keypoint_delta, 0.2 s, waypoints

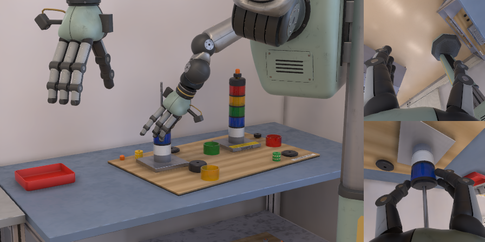R -63 489 1841, -47 85 24, -48 -2 -88, 54, tips 0 -37 145, 23 29 146, 0 34 146, -23 78 145. L -170 203 1069, 0 100 0, 40 0 92, 126, tips 0 76 145, 23 -74 147, 0 -74 147, -23 -74 147. Base. Camera 608, 0 24 97, 100 0 0

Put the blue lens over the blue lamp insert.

R503498500504500507495499490t500493500i500510500m500506500r500509496 L501500500499499500499499500 B500500501
